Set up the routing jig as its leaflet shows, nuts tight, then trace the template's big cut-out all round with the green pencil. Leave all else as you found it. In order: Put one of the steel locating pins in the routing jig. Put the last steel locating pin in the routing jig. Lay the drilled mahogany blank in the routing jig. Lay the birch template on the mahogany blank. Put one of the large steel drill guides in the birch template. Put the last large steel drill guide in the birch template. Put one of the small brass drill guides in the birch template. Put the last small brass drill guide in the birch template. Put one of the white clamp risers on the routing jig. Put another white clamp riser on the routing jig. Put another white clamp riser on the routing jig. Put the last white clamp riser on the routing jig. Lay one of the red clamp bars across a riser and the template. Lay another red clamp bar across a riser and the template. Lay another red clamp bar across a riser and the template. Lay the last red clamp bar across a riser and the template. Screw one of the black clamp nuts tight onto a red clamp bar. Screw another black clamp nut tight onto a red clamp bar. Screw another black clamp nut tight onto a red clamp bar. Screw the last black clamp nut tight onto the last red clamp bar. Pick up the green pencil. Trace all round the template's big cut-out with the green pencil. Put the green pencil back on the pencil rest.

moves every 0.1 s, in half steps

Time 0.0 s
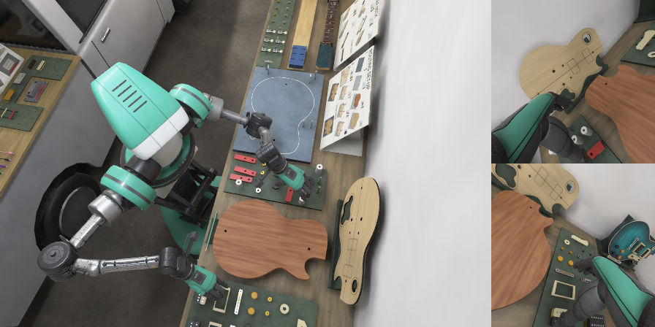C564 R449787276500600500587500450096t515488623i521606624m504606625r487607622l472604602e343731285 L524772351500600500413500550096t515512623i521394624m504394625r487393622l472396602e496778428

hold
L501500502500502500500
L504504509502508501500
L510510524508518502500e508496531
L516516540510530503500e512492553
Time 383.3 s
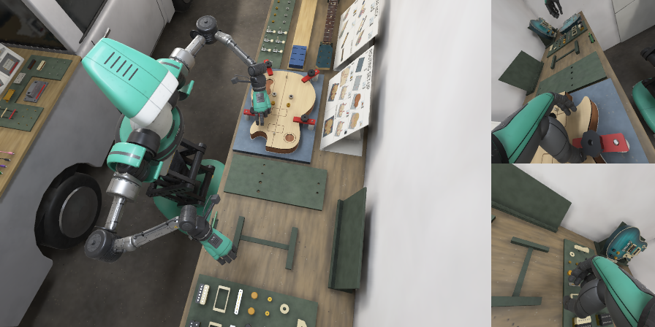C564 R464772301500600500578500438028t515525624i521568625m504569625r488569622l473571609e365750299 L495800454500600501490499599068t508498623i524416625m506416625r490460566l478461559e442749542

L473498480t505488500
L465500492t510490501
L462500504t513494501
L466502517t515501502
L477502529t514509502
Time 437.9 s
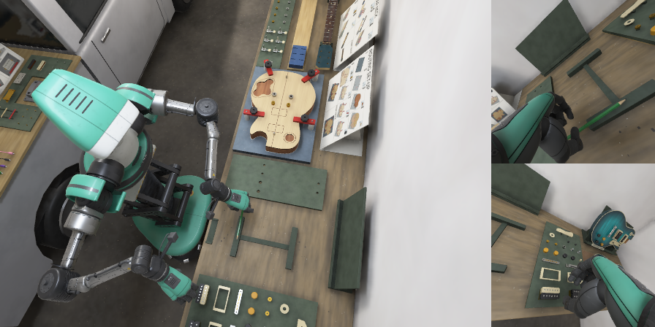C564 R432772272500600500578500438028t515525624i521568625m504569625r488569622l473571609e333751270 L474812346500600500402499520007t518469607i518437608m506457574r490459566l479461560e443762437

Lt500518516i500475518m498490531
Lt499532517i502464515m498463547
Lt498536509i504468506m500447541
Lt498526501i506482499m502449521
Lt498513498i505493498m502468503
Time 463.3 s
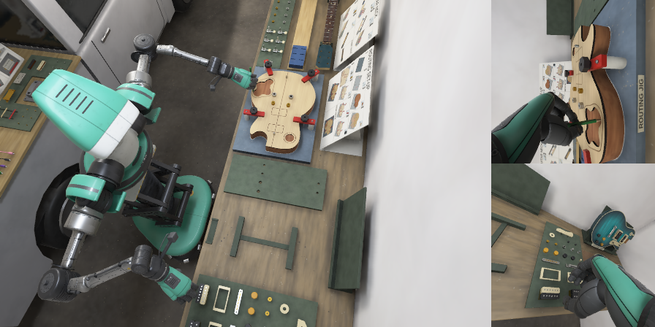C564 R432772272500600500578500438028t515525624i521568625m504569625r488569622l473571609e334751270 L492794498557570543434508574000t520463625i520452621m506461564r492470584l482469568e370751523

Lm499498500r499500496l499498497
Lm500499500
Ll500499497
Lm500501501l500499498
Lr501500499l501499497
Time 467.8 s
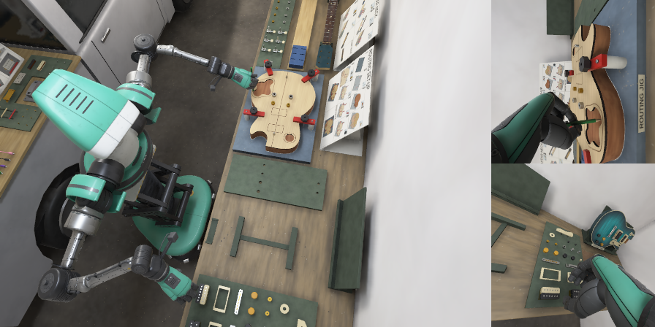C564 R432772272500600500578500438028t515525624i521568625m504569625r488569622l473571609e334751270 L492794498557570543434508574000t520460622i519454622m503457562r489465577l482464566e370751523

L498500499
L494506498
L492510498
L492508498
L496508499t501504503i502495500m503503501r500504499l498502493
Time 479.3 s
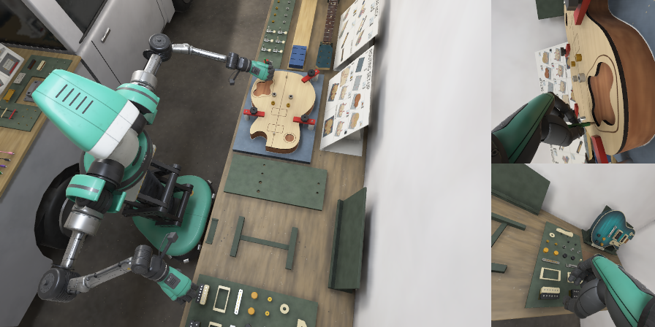C564 R432772272500600500578500438028t515525624i521568625m504569625r488569622l473571609e334751270 L514798515564558551435506575000t521465626i520455619m509461561r494472575l481468557e387751521

L491506508511498520500t500481494i500498502m496495505r496494502l501494502
L493504504508498517500t500492498m497497506r496494502l501494502
L500500500500500500500t500498499m497500507l500497503
Lt501501500m497502505r498500499l500501503
Lt501504501i501503498m499504502r500505498l500504501
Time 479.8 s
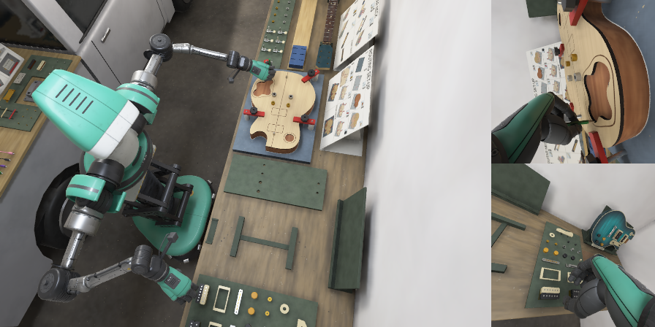C564 R432772272500600500578500438028t515525624i521568625m504569625r488569622l473571609e334751270 L513798516559560553434498575000t519460624i520451622m503457568r488464579l480462563e388751521

Lt501502501i501503498m501506497r503507498l500506498
Lm503506496r504507498l500506498
Lm504504495r504506497l500505497
Lt500497499i499503499m504501495r505504496l501503496
L495500503500500506500t501494498m503497497r503501496l502499496
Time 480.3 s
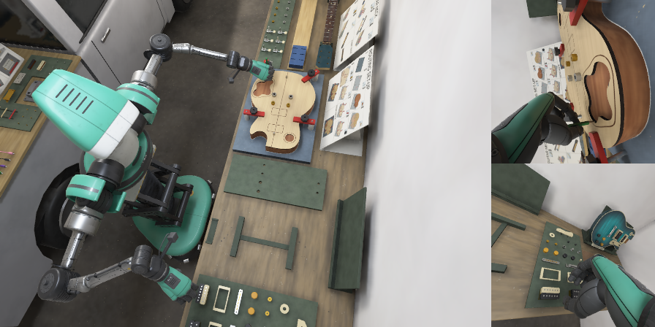C564 R432772272500600500578500438028t515525624i521568625m504569625r488569622l473571609e334751270 L513798516559560553434498575000t520464626i521453621m507463561r493473577l479470560e388751521

L487500502499498516500t501491497i498503499m500495501r500497497l503495499
L484502498499498518500t501495498i499501499m497494503r496494502l502494502
L487500494496498513500t500498499i500501499m496496504r496494502l501494502
L503498503501500496500m497498506r496494502l500494502
Lt501499500i501504498m497500508r497495502l500496503
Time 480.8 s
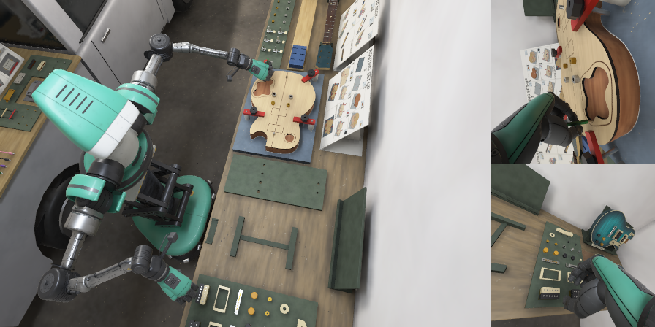C564 R432772271500600501578500438028t515525624i521568625m504569625r488569622l473571609e334751270 L511799516553566554434493575000t520462624i520450622m505456562r490466578l481463560e389751521

L503500503t501499501i501506498r498499501l500500503
Li500509496m498502505r500504499l500504501
Li499512495m501504503r502507498l500506498
Lt500499499i497514493m503505501r504507498l500506498
L494502498499500504500i497514492m504505501r504506496l500505497
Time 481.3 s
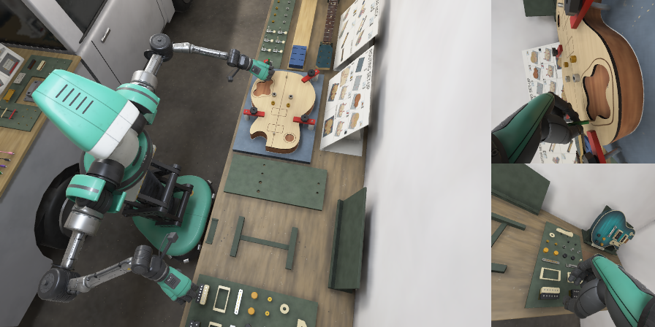C564 R432772271500600501578500438028t515525624i521568625m504569625r488569622l473571609e333751270 L511798516555564554434494575000t520463626i523453622m505460563r490469581l479467563e389751521

L484504491497500510500t500498499m504504502r505504492l501503495
L499500502500500500500i496510494m502502504r503502490l502499493
L507498506i498508494m500499506r500499494l503497496
Li499504497m496497507r497497498l502495500
Li499501498m496496506r496494502l502494502
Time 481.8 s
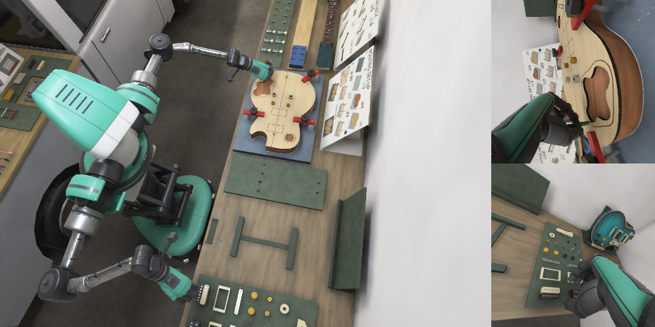C564 R432772272500600500578500438028t515525624i521568625m504569625r488569622l473571609e334751270 L511799515554565553434494575000t519465626i522454620m508461561r492471576l480467558e389751521

Li499500499m496497506r496494502l501494502
Li498501499m497497507r497494502l501495503
Li498503500m497499508r498497500l501499503
L490502493501500502500i499505499m498501507r500502498l500504502
L473504484501500504500t500498499i501508498m500502505r503506496l501506498
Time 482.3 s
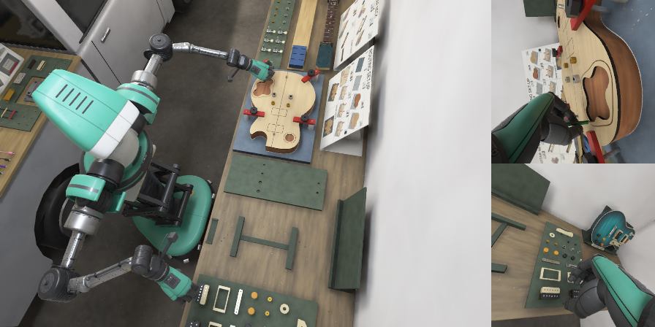C564 R432772272500600500578500438028t515525624i521568625m504569625r488569622l473571609e334751270 L510799515554565554434493575000t520463625i518449623m503458565r488464581l480462564e388750521

L470504483502500501500t501497499i501511496m502504503r503507497l500506498
L478504490504500495500t501496498i501514493m504504501r504506497l500505497
L484504498502502492500t502495498i500513493m504504500r505505495l500504495
L485504502500502492500t503493498i501511494m503501500r504504492l501500494
L482502505500500494500t503492498m501499501r501501491l502497496
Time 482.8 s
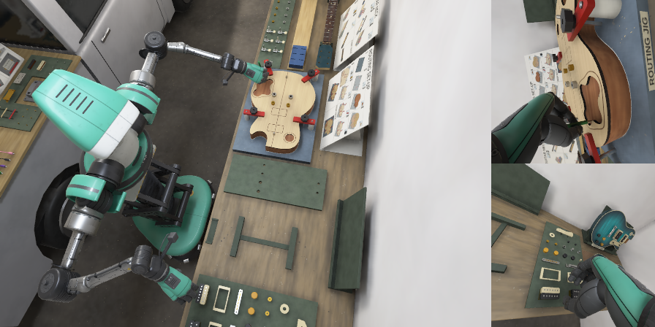C564 R432772271500600501578500438028t515525624i521568625m504569625r488569622l473571609e334751270 L505799513557562554434495575000t520462624i517452622m509463562r494472578l479470558e382748522

L478500504
L480500505501500502500t500500501i502502498m496497503r496495501l501495504
L482502503501500504500i502502498m496497505r496494503l501495504
L487502502500500508500t499501501i502500499m496498507r496494504
L488504499499498512500t499500500i502503497m497499508r497496503l501496504
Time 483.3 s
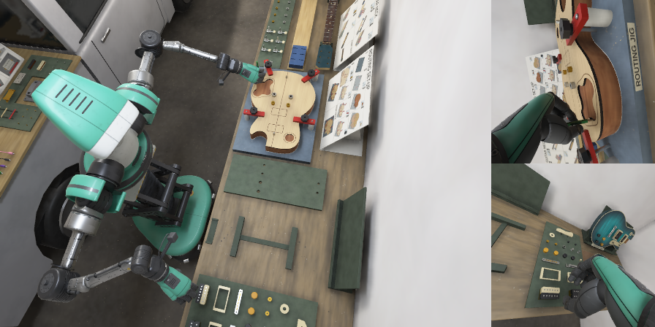C564 R432772272500600501578500438028t515525624i521568625m504569625r488569622l473571609e334751270 L500799513556563554434495575000t520462625i519449622m505458563r489466579l480464561e379746522

L490504497497498512500i501507496m497501507r499500501l501499503
L490506497495498511500t500499499i500512494m498502506r501505498l501501501
L490504497495498511500i500511496m500504502r503507498l501505498
L492504498495500511500i500509497m503505499r504507497l500505497
L495502496493500509500t501497499i500509498m504504498r504505495l500504496
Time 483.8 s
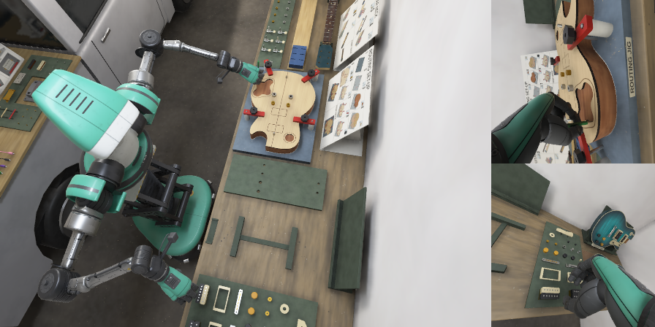C564 R432772271500600501578500438028t515525624i521568625m504569625r488569622l473571609e333751270 L498799511549570552434491575000t519463625i522450622m504461565r491470581l479467563e379745522

L493502494491498508500t502495498i498510497m504502497r505504491l500502493
L496502493490498507500t502493497i497511495m503499498r503501491l501499494
L496502491488498505500t503490497m500496500r500499494l502497497
L499502489489498503500t503487496i498506496m497494502r496496499l502494501
L501502488491500502500
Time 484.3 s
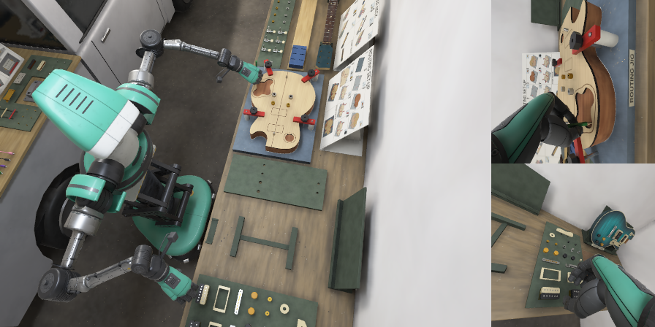C564 R432772272500600500578500438028t515525624i521568625m504569625r488569622l473571609e334751270 L497800509545577546433495574000t519463625i518455621m508458561r492471574l480466557e380745522

L502502486
L501502482t501498500i502499499m498503503r500500503l501501504
L500502479502500501500t501497500i502499500r501501504l500502504
L499502481506500500500m498504502r501501505
L497502482509500498500t502496500i502501500m499504503r501501503l500503503
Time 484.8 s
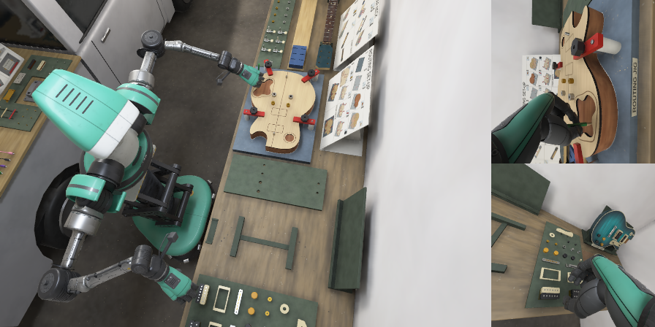C564 R432772272500600500578500438028t515525624i521568625m504569625r488569622l473571609e334751270 L497800505545577546433495574000t518464625i520451622m505459563r491469580l480466562e381746522

L494502484509502496500t504493499i501504499r501501500l501502501
L492502485507502496500t505490497i500506497m501503503r500500496l502502499
L489502487507500496500t506490496i499507496m503500502r499500494l502499496
L488502484506500495500t506488494i498509494m503498501r498500494l502498495
L485502485503502497500t506487493i498511494m503495501r498499494l502497496
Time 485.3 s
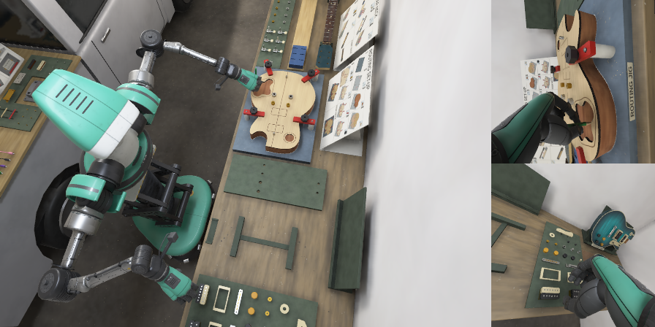C564 R432772272500600500578500438028t515525624i521568625m504569625r488569622l473571609e334751270 L495800501548571551433492574000t520463625i522450622m507461563r490469577l481467560e380745522

L485502487500500500500
L488502490497500503500t498501501i499500501m498500501r501500502l500499502
L493500494494500505500m497503500r502500506l499500503
L495502494493498504500m497505500r503500506l498501504
L498502493491498504500t497500501i499501499m496504500r502499506l498501503
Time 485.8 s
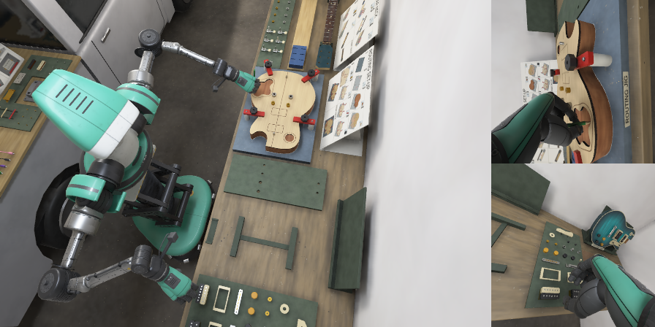C564 R432772272500600500578500438028t515525624i521568625m504569625r488569622l473571609e334751270 L493801498547574549433493574000t520463625i521452622m506460564r491469579l480466561e378744522

L498500491486498504500t498498500m496503500r502500503
L500500492487498502500t500495500i499504497m497501501r499500500l500500499
L502500492489500501500t503492498i500506496m500498500r498500495l502499496
L504500493488500499500t505490497i500507496m503496501r497501494l503499495
L506500493488498497500t506493497i501504498m504494501r498500495
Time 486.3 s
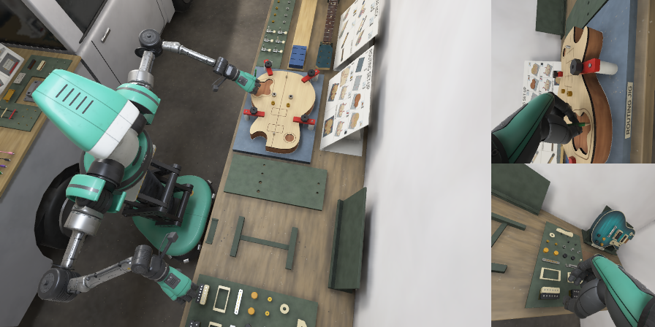C564 R432772272500600500578500438028t515525624i521568625m504569625r488569622l473571609e334751270 L493801496545580541433500574000t519461625i520453620m504460563r491469578l480466560e379745522

L506500493489498495500t501500500i500500501m502499501r500500499l501500500
L504500493491500493500
L506498493491500493500t499500500m499504500r502500502l499500503
L509500492492500491500m499504500r501500502
L510500493493500490500t500498499r500500501
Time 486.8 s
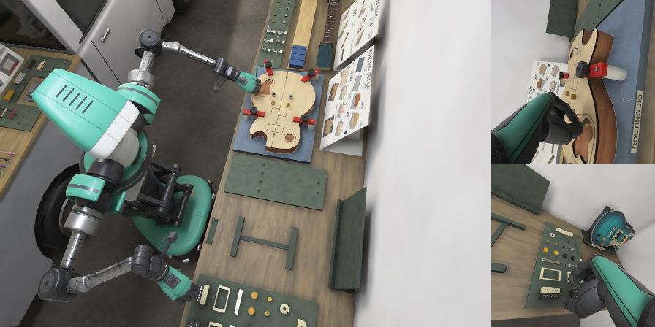C564 R432772272500600500578500438028t515525624i521568625m504569625r488569622l473571609e334751270 L495801494549580535432510573000t520463625i520452621m505460564r491469578l481466561e379745522

L511500497495498490500t500497498i501500500m500501500
L511500499497498489500m500498500l501500499
L506500500498500487500t500498499m501497500r500500499
L504500499499500487500i500501500m501495500l501500498
L504498501501500490500t500499501
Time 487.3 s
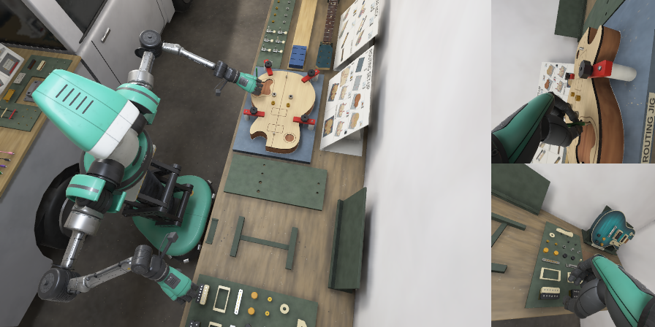C564 R432772272500600500578500438028t515525624i521568625m504569625r488569622l473571609e334751270 L497801493557576532433520572000t520462624i521452622m506460564r491469578l481466561e378746523

L505500504501500490500m500499501
L507500506503500488500t500499500m499502501l500500501
L509500507503500490500m499505501l500500501
L510500507
L509500507m499504500
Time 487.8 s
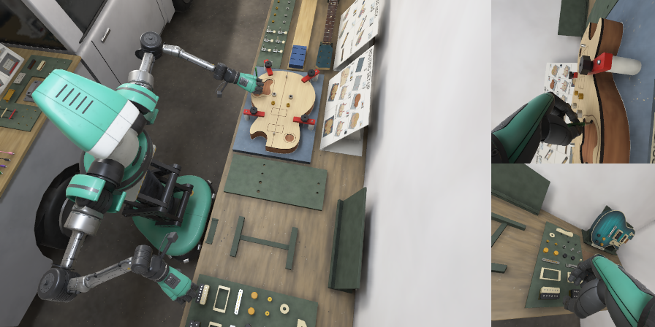C564 R432772272500600500578500438028t515525624i521568625m504569625r488569622l473571609e334751270 L500801494563570533435524572000t519462625i521452622m505461564r491469578l481466561e378748523

Lt501499500m500501499
Lt501498500m500499499
Lt501499500m501496499r500501500
Li499500499m501495500l500500499
Lm501494500r500501505l501501503
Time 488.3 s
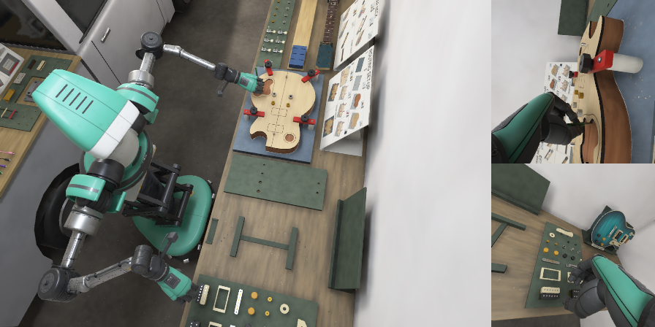C564 R432772272500600500578500438028t515525624i521568625m504569625r488569622l473571609e334751270 L500801495563570533435524572000t520462625i521452622m505460563r491469578l481466561e378748523

Lm501496502r499495511l500498508
Li500501500m500500503r499495511l500498508
Lm499504502r499494511l500497509
L500500500m499504500r500496508l500498508
Lm499503499r500498506l500499506
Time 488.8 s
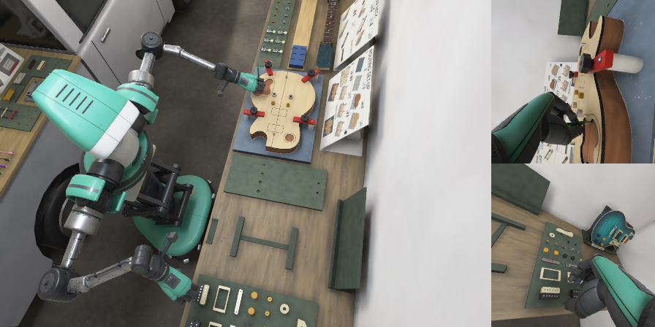C564 R432772272500600500578500438028t515525624i521568625m504569625r488569622l473571609e334751270 L500801495563570533435524572000t520463625i520452622m506459565r490464593l481464572e378748523

Lr500499505l500500505
Lr500500504l500500504
Lr500500504l500500504
Lr500500504l500500504
Lr500499505l501500504
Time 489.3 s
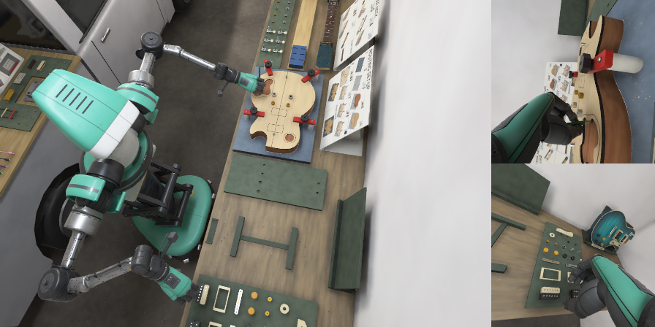C564 R432772272500600500578500438028t515525624i521568625m504569625r488569622l473571609e334751270 L500801495563570533435524572000t520462625i520452622m505460564r490463600l481463579e378748523

Lr500499505l501500504
Lr500498505l500500504
Lr500498504l500500504
L500500500502500501500l500499504
L502494501509498505500l500499504
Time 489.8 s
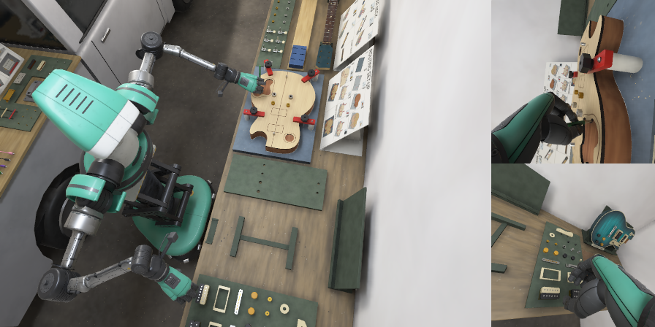C564 R432772272500600500578500438028t515525624i521568625m504569625r488569622l473571609e334751270 L500801495563570534435524573000t520463625i520452622m505460564r490460607l481463587e378748523

L502490499516500509500r500500501l500499504
L503488497518500511500l500499504
L503484497516500511500l500499504
L501478498510500507500l499498504
L499470498l499498504
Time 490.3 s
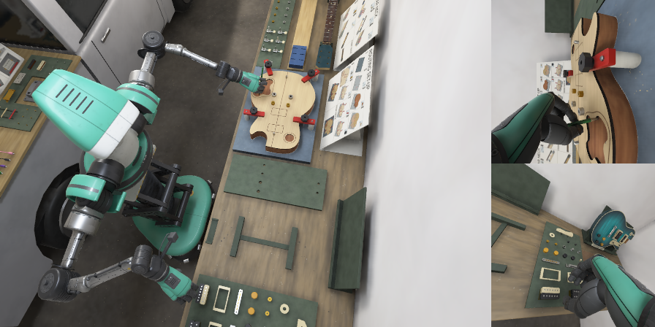C564 R432772272500600500578500438028t515525624i521568625m504569625r488569622l473571609e334751270 L501798495558570543434509574000t520462625i520452622m505460564r490460608l481462592e381747522

L498466499
L498466499
L500464500
L499464502
L499464502
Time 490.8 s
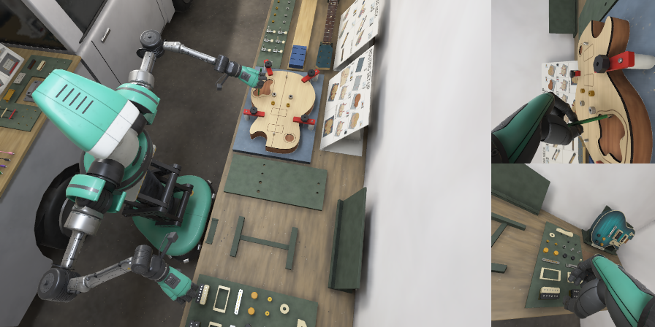C564 R432772272500600500578500438028t515525624i521568625m504569625r488569622l473571609e334751270 L500788495557570543434508574000t520463625i520452622m505460564r490460608l480460596e380746522

L500466500
L502476499
hold
hold
hold
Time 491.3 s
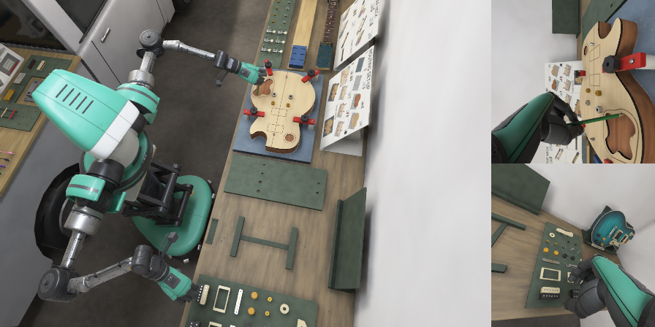C564 R432772272500600500578500438028t515525624i521568625m504569625r488569622l473571609e334751270 L501783495557570543434508574000t520463625i520452622m505460564r490460608l480460596e380745522

hold
L494514498
L491526495
L490532493
L490532493
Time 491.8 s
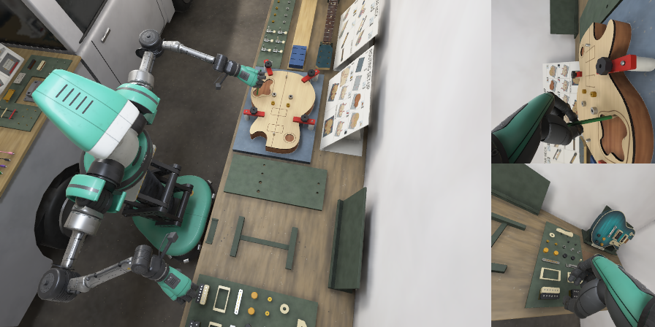C564 R432772272500600500578500438028t515525624i521568625m504569625r488569622l473571609e334751270 L499788494557570543434508574000t520462625i520452622m505460564r490460608l480460596e379745522

L490532493
L491530493
L495520496
hold
Lm501499499
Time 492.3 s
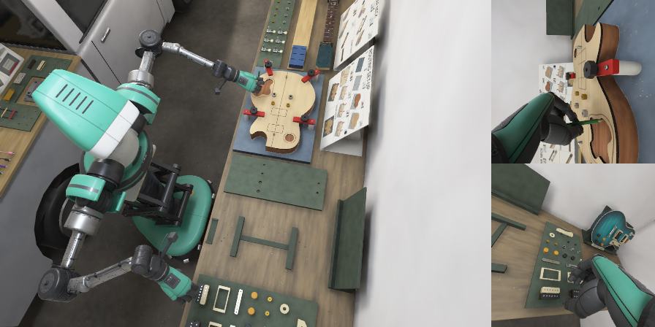C564 R432772272500600500578500438028t515525624i521568625m504569625r488569622l473571609e334751270 L498794492557570543434508574000t520463625i520451622m505460564r490460608l480460596e379745522

hold
Lm501499499
Lr502506492l502506493
Lm500501500r503510489l503508491
Lm499501501r502510489l503508491
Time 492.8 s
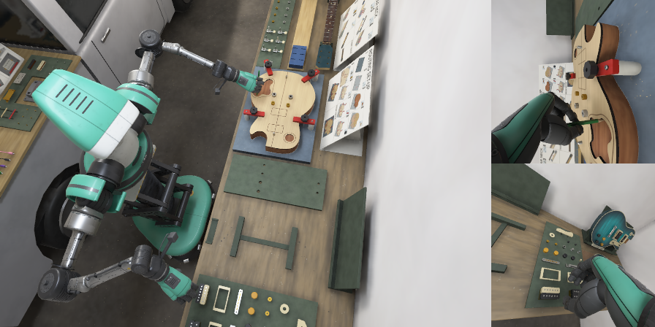C564 R432772272500600500578500438028t515525624i521568625m504569625r488569622l473571609e334751270 L498794492557570543434508574000t520463625i520451622m506459563r492465602l482465590e379745522

Lr500507490l503507490
Lt500498499r499504492l502506490
Lt500496498m499500502r499503493l502506490
Lt500497499m500500501r499501494l501503492
Lt500497499i500502499r500500495l501501495
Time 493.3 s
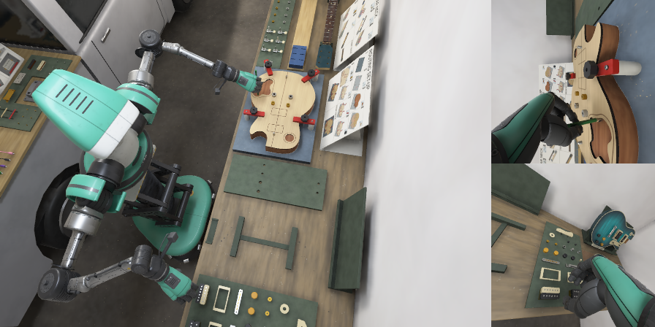C564 R432772272500600500578500438028t515525624i521568625m504569625r488569622l473571609e334751270 L498794492557570543434508574000t520463625i520452622m505460563r491473590l484473577e379745522

Lt500496499m501500502r500500495l501499497
Lt501494499i500501499m500500503r501500495
Li500501499r501499495l500500498
Lt502494499i500502499m500500503r501499495
Lt502493498i500504498r501500494l501500498
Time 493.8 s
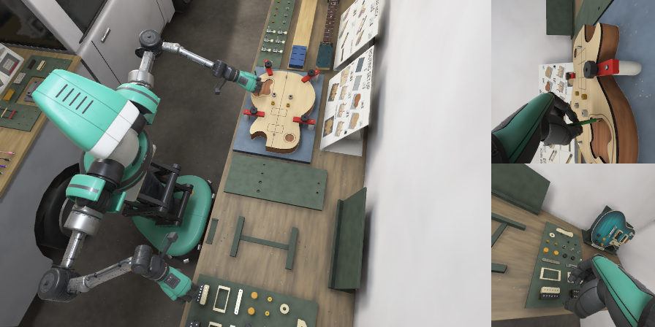C564 R432772272500600500578500438028t515525624i521568625m504569625r488569622l473571609e334751270 L497794492557570543434508574000t519462625i521451622m506460564r492471584l484473573e379745522

Li500506498m499500503
Lt502493497i500504498
Li500502499m498500501l501500498
hold
Lt500501501i499501500m501500499l501500498
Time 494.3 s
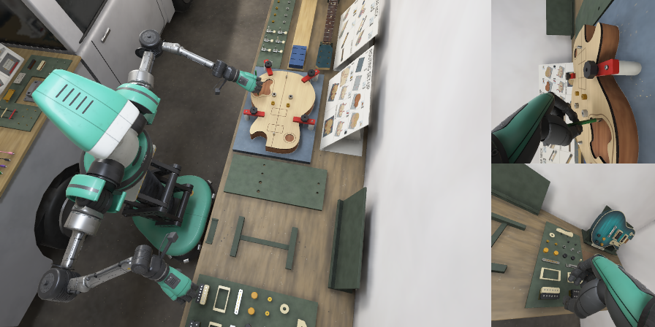C564 R432772272500600500578500438028t515525624i521568625m504569625r488569622l473571609e334751270 L498794492557570543434508574000t520461624i521451622m504460564r492471581l484473571e379745522

Lt500501501m502500499r500500497
Lt500501501m503500498
Lt501499500i500503499m502501499r500500497
Lt502496499i500502499l501499499
Lt502493498m498502502l501499498
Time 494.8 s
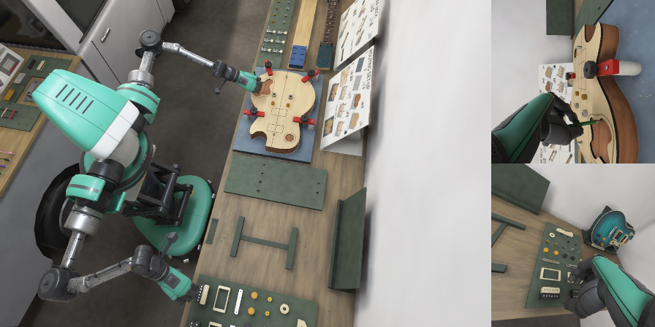C564 R432772272500600500578500438028t515525624i521568625m504569625r488569622l473571609e334751270 L498794492557570543434508574000t519464626i520452622m508460562r492471579l484473569e379745522

Lt503491496i500502498m496502504
Lt501497499i500501499m497500503
Lt501497499i500502499m497499504l501499498
Lt501496499i500503499m498499505
Lt501494499i500504499m499500506l501500499
